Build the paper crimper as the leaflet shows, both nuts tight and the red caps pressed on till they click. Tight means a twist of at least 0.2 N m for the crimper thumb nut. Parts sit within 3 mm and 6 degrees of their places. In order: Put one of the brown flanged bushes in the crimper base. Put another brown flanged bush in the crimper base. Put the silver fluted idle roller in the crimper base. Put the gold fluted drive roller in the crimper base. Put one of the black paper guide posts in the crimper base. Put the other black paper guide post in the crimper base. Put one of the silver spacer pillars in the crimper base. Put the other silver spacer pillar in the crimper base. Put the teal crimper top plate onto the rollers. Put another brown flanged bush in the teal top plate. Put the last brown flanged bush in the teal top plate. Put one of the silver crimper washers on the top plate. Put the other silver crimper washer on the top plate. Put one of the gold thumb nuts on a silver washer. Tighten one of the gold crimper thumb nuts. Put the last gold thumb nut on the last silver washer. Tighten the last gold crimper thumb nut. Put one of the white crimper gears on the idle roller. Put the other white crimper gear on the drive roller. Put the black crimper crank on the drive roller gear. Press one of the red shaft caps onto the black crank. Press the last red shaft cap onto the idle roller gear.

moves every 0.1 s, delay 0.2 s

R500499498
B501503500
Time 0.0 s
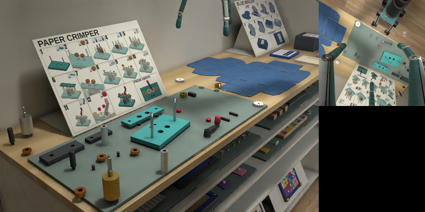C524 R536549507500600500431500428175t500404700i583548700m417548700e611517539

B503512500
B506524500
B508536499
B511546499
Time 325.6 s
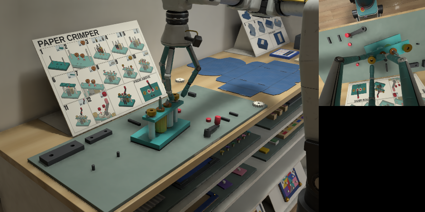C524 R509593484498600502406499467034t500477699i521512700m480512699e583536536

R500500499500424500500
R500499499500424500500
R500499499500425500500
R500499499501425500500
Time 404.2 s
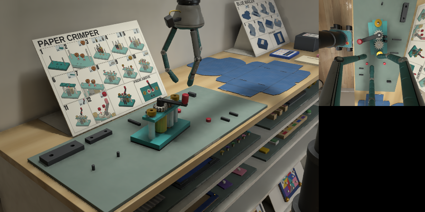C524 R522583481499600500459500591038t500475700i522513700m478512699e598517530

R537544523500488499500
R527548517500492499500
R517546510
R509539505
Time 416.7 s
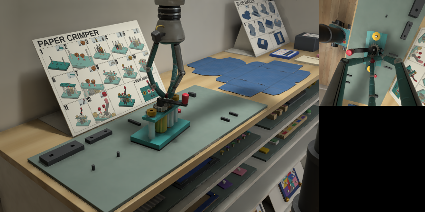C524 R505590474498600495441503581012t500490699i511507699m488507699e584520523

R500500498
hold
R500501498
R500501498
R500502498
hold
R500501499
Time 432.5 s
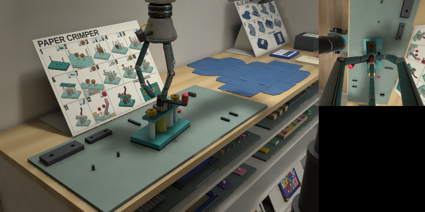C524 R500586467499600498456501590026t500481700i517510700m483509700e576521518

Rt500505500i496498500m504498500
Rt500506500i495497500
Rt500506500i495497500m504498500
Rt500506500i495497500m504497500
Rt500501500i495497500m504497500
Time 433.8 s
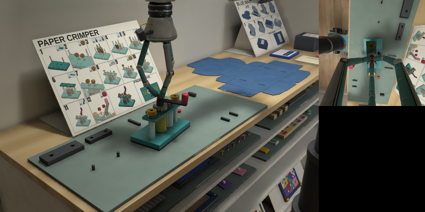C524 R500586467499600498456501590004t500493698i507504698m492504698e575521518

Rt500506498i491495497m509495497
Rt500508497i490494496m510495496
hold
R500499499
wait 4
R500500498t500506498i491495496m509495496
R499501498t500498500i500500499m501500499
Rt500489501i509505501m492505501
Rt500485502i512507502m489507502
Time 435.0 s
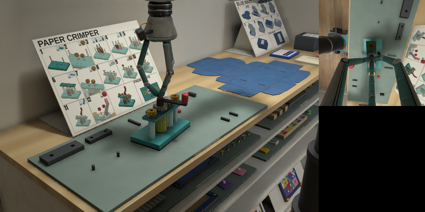C524 R500586467499600498456501590004t500492698i507504698m492504698e575521518

R500501498t500485502i512507502m488508502
Rt500493501i506504501m494504501
Rt500499500m498501500
hold
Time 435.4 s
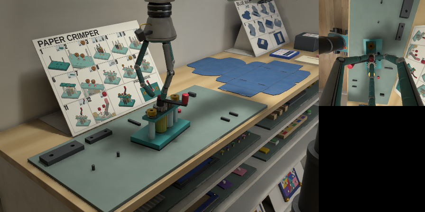C524 R499586467499600498456501590032t500476700i519510700m481511700e575521518

Rt500502500
hold
R500494499
R501484500
R503476508
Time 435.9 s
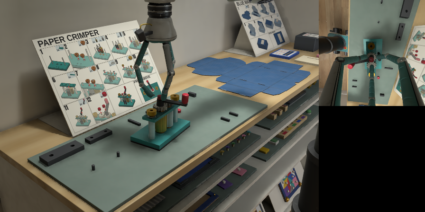C524 R499586467499600498456501590033t500478700i520511700m480511700e575521518

R508472522501498500500
R514483538501497499500
R518502552501495499500
R521520559500495499500
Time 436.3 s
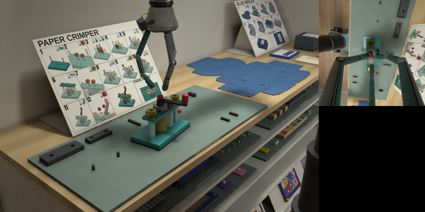C524 R501579473499600499455500589033t500478700i520511700m480511700e578517522

R522530562500494499500
R523534561501494499500e545501516
R522536560501494500500e540502512
R519539551501495500500e533504508
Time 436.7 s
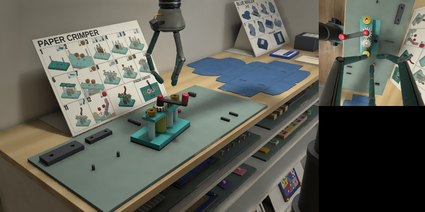C524 R508587493500600499449501586033t500478700i520511700m480511700e592518528

R514545538e524510502
R509545523501498500500
R505539511
R503528503
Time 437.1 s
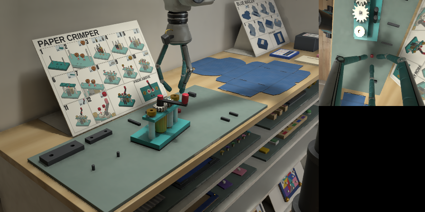C524 R514601508501600499446501584033t500478700i520511700m480511700e601520529

R501515500
hold
R500501499
hold
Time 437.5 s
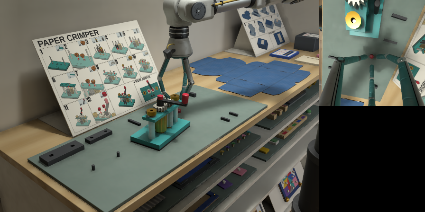C524 R514609509500600500445501584033t500478700i520511700m480511700e602523528

hold
R500507498
R500515497
R501521497
R500521498
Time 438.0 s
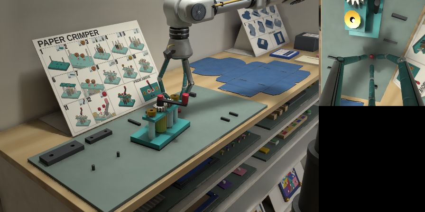C524 R514610509500600500445501584033t500478700i520511700m480511700e602524527

R500515499
hold
hold
hold
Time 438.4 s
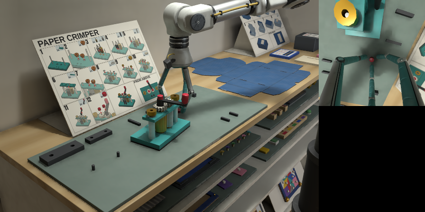C524 R514616509501600500445501584033t500478700i520511700m480511700e601527526

hold
Rt500506500i495497500m504497500
hold
Rt500506500i495497500m504498500
Rt500506500i495497500m505498500
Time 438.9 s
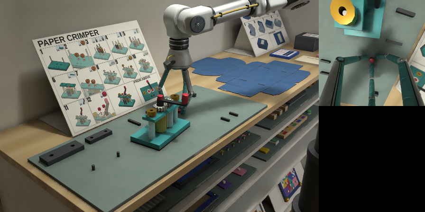C524 R514617509500600500445500584027t500481700i517510700m482510700e601527526

Rt500506500i495497500m505498500
Rt500506500i495497500m504497500
Rt500506500i495497500m504497500
Rt500504498i495497498m505497498
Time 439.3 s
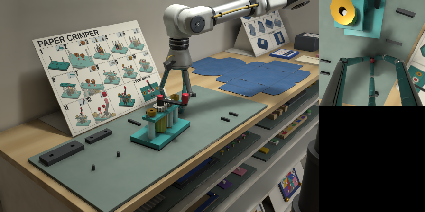C524 R514617509500600500445500584014t500488700i512507700m487508700e601527526

Rt500508496i489494495m511494495
Rt500511495i485491493m516491493
Ri486492494
Ri486493494
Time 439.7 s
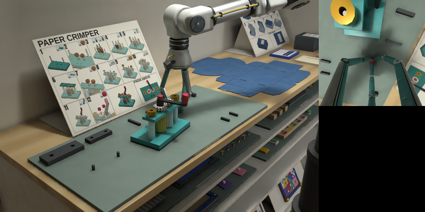C524 R514617509500600500445500584011t500490699i510506700m488507699e601527526

Rm515492494
Rt500509496i486494494
hold
hold
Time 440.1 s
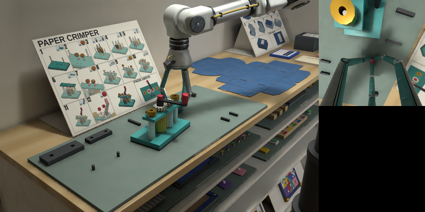C524 R514617509500600500445500584011t500491699i510505699m488507699e601527526

R500490499t500508498i487495495m514492495
R499480498t500507498m512493495
R497464494t500506499i489496496e499484508
R496452487m511494495
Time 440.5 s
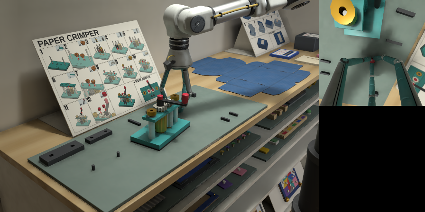C524 R514615509500600500445500584011t500491699i510506699m488507699e602526526

R494444475500499500500t500506498i490497496m511495496
R493442464i490497497
R490445454500498500500
R488450449500498499500t500505499i491496497
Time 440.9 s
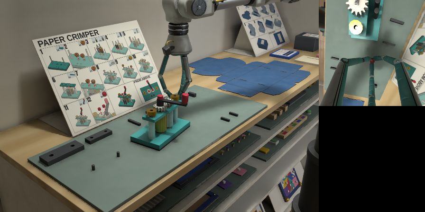C524 R513601504500600500445500583011t500491699i510506699m487507699e599520529

R486453446500498499500e466486494
R486457445500498499500
R488476449500498500500
R490499456
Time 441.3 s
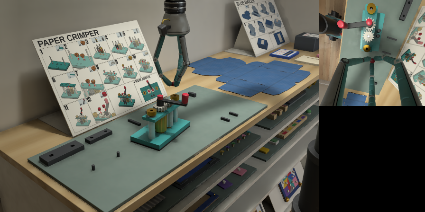C524 R509584488500600500443500582011t500491699i510507699m488508699e589516527

R494516470
R497522485t500505498
R500517495
hold
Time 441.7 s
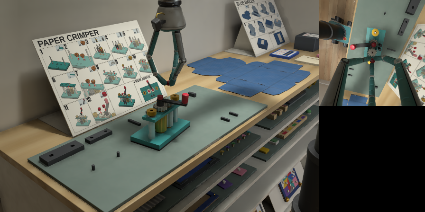C524 R506583475500600500442500581011t500491699i510507699m488508699e582519523

hold
hold
R500500498
Rt500504499m510496497
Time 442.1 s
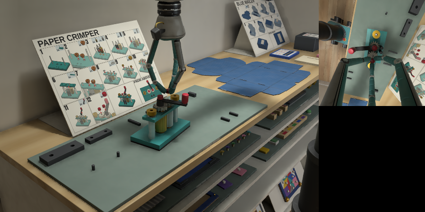C524 R506587475500600500442500581011t500491699i510507699m488508699e583520522

R500501498
R499504497
R498506496499499501500
R498507495498499501500
R498506496
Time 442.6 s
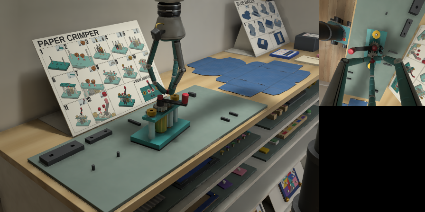C524 R506588475500600500442500581012t500490699i510506699m488508699e583521522

hold
hold
hold
hold
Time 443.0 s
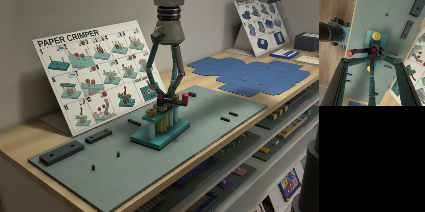C524 R505590474499600498441501581012t500490699i510506699m488508699e583522522

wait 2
R500500499i490497496m511495496
R500501499
hold
R500501499
R500501499
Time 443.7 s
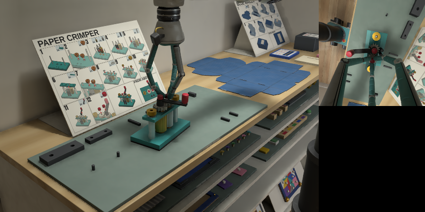C524 R505590474499600498441501581012t500490699i510506699m488508699e583522522

R500501500
R500501500
R500501500
R500501499
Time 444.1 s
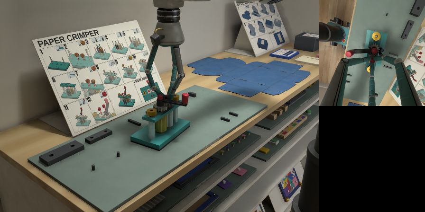C524 R505591474499600498441501581012t500490699i510506699m488508699e583522522

R500501499i491498497
R500501499
hold
hold
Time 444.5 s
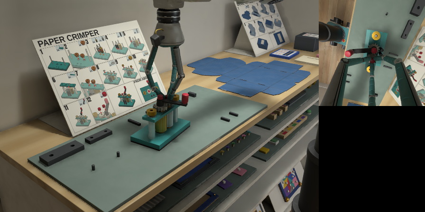C524 R505591474499600498441501581012t500490699i510507699m488508699e583522522

hold
hold
hold
hold
R500501499
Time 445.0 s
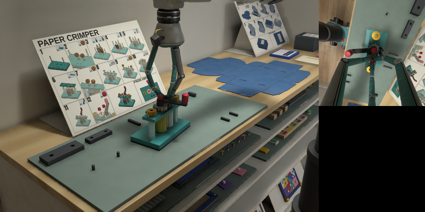C524 R505591474499600498441501581011t500490699i510507699m488508699e583522522

hold
hold
R500500499
hold
hold
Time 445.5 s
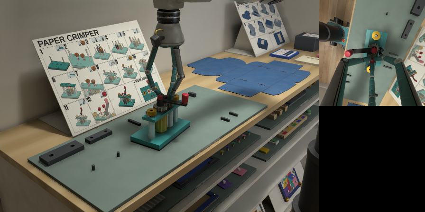C524 R505591474499600498441501581011t500490699i510507699m488508699e583522522

R500496499
R500493499
R500492499
hold
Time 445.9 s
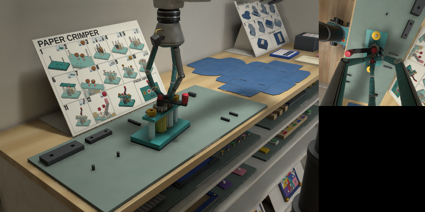C524 R505591474499600498441501581011t500490699i510507699m488508699e583522522

hold
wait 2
R499500496500501499500
R498501495500501497500
R498501495
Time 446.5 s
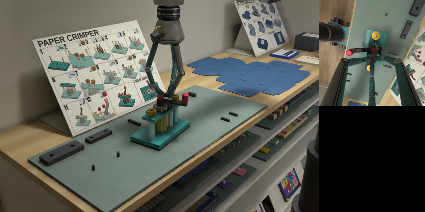C524 R505589474499600498441501581011t500490699i510507699m488508699e583521522

R499500496
hold
R501499499501500500500
hold
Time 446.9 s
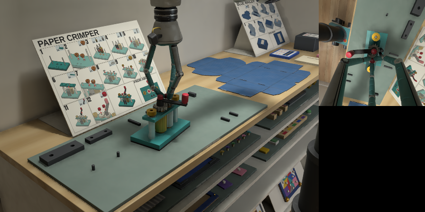C524 R504590473502600498442503581011t500490699i510507699m488508699e581522521

hold
hold
R500500498
hold
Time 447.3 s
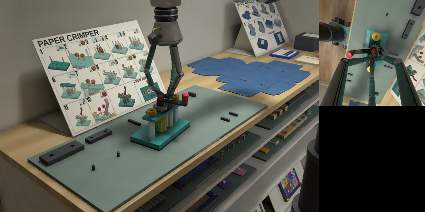C524 R505590473502600498442502581011t500490699i510507699m488508699e581522521

R500501499
R500501499
R500501499i492498498
R500501499
R500501499
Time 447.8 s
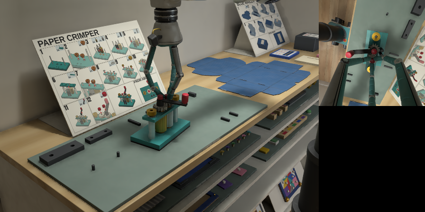C524 R505590474502600498442502581012t500490699i510507699m488508699e581522521

R500501499
R500501499
R500501499
R500502499
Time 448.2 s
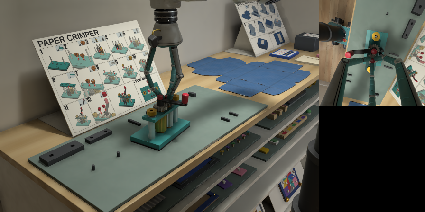C524 R504591474502600498442502581012t500491699i511507699m488508699e581522521

hold
R500500499
hold
R500500499
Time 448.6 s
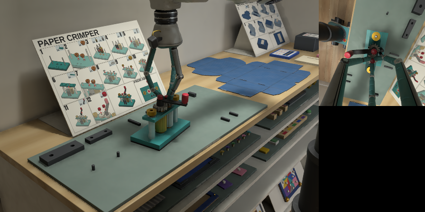C524 R505591474502600498442502581011t500491699i511507699m488508699e581522521

hold
hold
hold
hold
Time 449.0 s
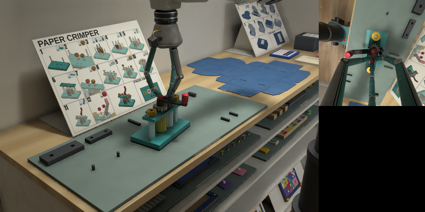C524 R505591474502600498442502581011t500491699i511507699m488508699e581522521

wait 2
R500495499
R500491499
hold
R500494499
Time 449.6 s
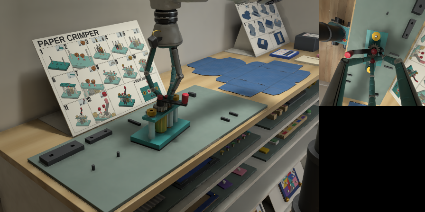C524 R505591474502600498442502581011t500491699i511507699m488508699e581522521

hold
hold
hold
R500500499497500501500i491496497m510496497
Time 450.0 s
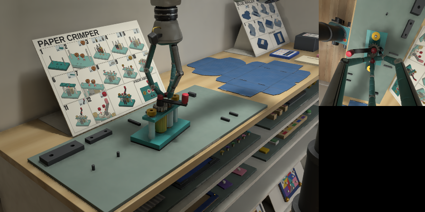C524 R505589474502600498442502581012t500491699i511507699m488508699e581521521

R501500499494500502500
R501500500492500503500
R501499500492500503500
R501500499494500502500
hold
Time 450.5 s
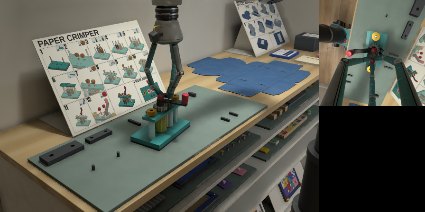C524 R504589474499600492442506581012t500491699i511507699m489508699e585522522

hold
R500499499
hold
hold
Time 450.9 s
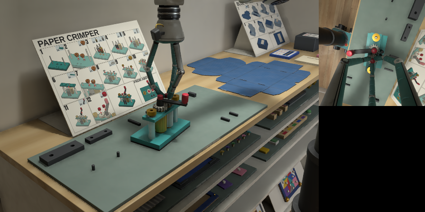C524 R505590474498599488442509581012t500491699i511507699m489508699e587523523

hold
R500500499
Ri490498497
R500501498
R500501498
R500502498
hold
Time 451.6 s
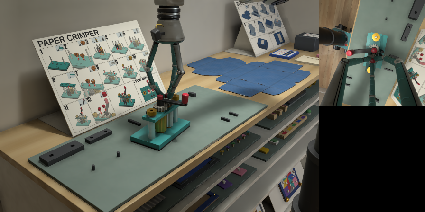C524 R505590474498599488442509581012t500491699i510507699m488508699e587523523

R500501499
R500501499
R501501498
R501502498
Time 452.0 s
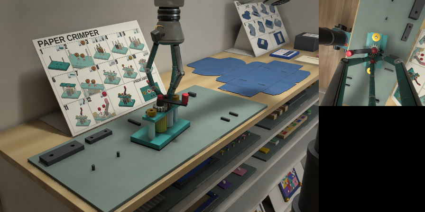C524 R505591474498599488442509581012t500491699i510507699m488508699e587523523

hold
R500502499
hold
R500501499
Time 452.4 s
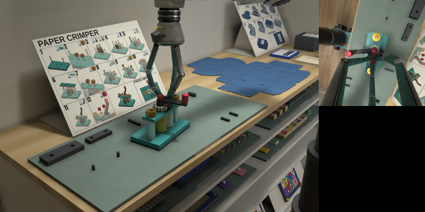C524 R505592474498599488442509581012t500491699i510508699m488508699e587524523

R500501498
R501501498
R501502498
hold
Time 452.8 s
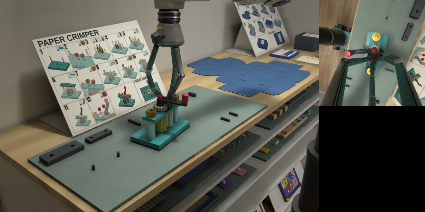C524 R505592474498599488442509581012t500491699i510508699m488508699e587524522

R500501498i491496497
hold
hold
hold
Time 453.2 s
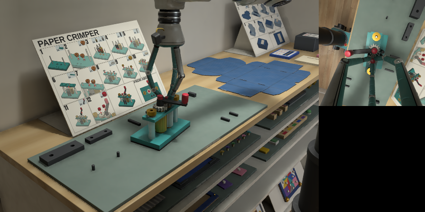C524 R505592474498599488442508581011t500491699i511507699m489508699e587524522

hold
R500499498t500502499i495498498m505498498
R500500498t500501500i499500500m500500501
Rt500499500i501501500m499500500
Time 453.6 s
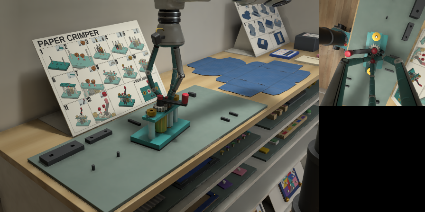C524 R505592474498599488442508581012t500491699i511507699m489508699e587524522

Rt500498500i501501500m499501500
Rt500497500i502501500m498501500
Rt500497500i502501500m497502500
Rt500493500i504503500m493504501
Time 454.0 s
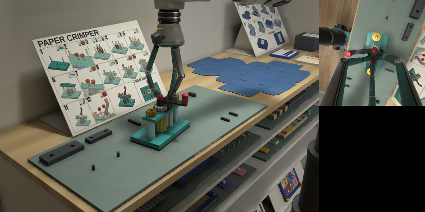C524 R505592474498599488442509581015t500488699i513508700m488509698e587524522

Rt500494500i504502500m491504501
Rt500495500m490504502
Rm491503502
Rm493503502
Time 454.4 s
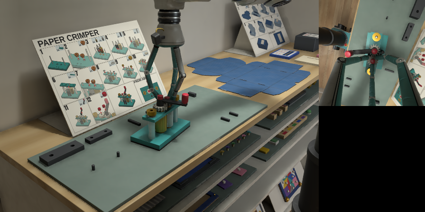C524 R505592474498599488442509581027t500481699i517510700m482511698e587524522

hold
R500499499m495502502
R500497498
R500495498i500499500m497501501
